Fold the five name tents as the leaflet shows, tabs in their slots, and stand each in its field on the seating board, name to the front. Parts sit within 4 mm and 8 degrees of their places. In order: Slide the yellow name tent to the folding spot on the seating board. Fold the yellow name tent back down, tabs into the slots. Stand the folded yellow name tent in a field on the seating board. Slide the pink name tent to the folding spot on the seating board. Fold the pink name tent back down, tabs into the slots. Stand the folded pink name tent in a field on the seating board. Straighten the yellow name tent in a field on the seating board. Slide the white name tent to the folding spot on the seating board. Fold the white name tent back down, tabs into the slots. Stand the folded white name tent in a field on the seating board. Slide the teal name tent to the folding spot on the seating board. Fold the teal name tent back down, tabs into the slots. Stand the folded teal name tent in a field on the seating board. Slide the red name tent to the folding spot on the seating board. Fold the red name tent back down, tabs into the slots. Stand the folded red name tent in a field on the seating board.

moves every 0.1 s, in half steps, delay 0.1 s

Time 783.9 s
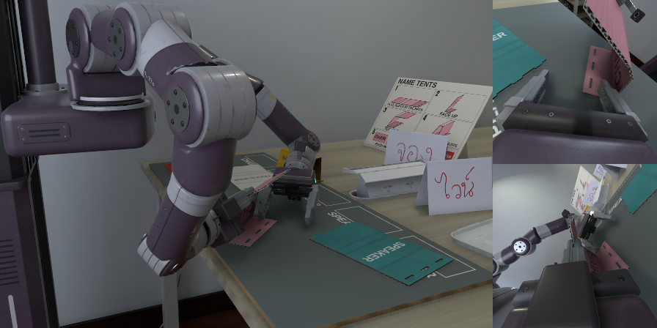C516 R503574452558489581549584476002e490520379 L521596474472551419406502533094e484524524

R518516491512500525500
R515518493515500531500
R506516496514500532500
R501514498514500532500
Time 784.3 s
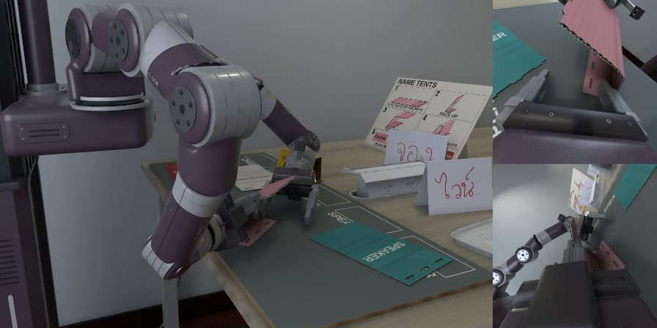C516 R506576451559492580536592483002e491520379 L521596474472551419406502533094e484524524

R501514498515500531500
R501514498515500531500
R499514497515500531500
R498514499514500532500
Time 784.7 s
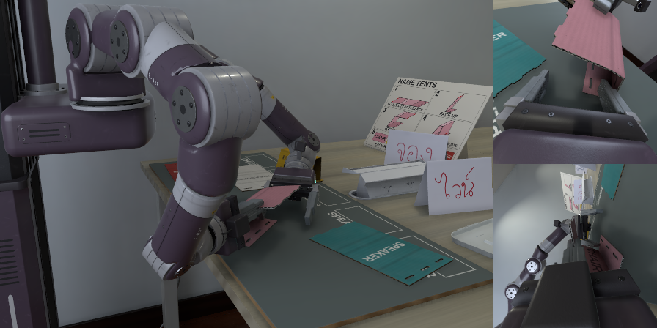C516 R507579450561497579514599493002e491520379 L521596474472551419406502533094e484524524

R498514499515500531500
R497514501515498531500
R497514501515498531500
R497512501515498531500
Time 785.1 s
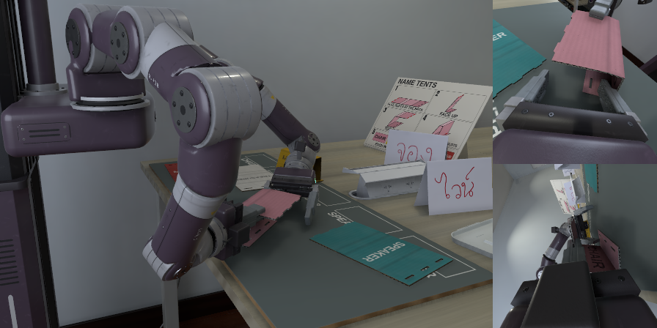C516 R507582450561502579491600505002e491520379 L521596474472551419406502533094e484524524

R497512503515498531500
R495508502515500531500
R495506502515500531500
R495504502515500531500
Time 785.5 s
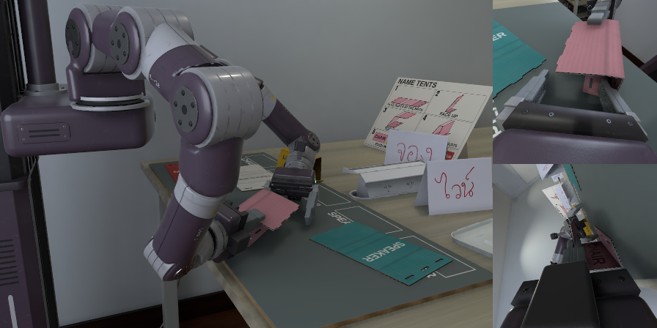C516 R507585450560507580469594516002e492520379 L521596474472551419406502533094e484524524

R495502502517500531500 L497502501
R494502504517500531500
R492502504517500531500
R492500504517500529500
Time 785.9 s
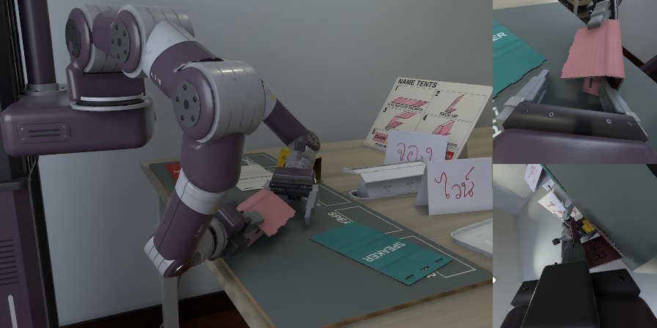C516 R506586451558512581446580527002e492518379 L521596474472551419406502533094e484524524

R492500504515500529500
R492500504515500529500
R492500504515500529500
R492500504515500529500
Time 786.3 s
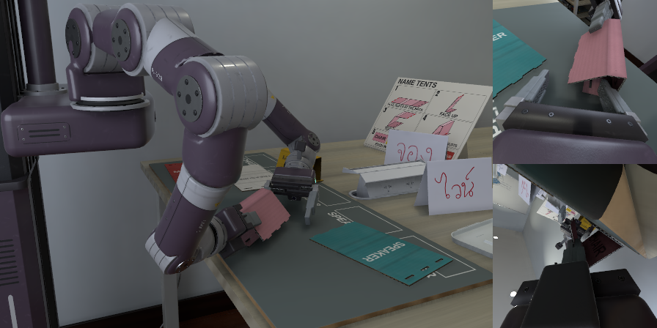C516 R505587451555515582432565533002e493517379 L521596474472551419406502533094e484524524

R492500504517500529500
R490500503517500529500
R490500503515500529500
R492498504515500529500
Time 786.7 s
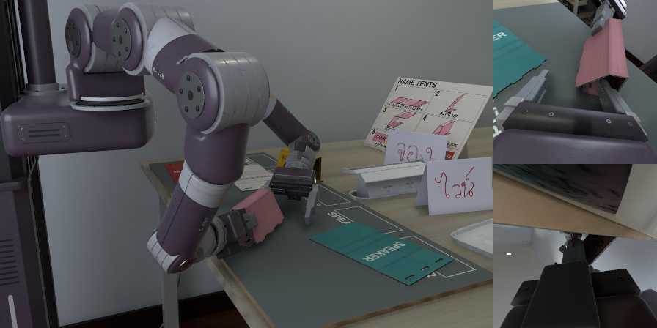C516 R503587452551517584419542540002e493516379 L521596474472551419406502533094e484524524

R491498501517500531500
R490498503517502531500
R492498504515502529500
R493498502515500524500
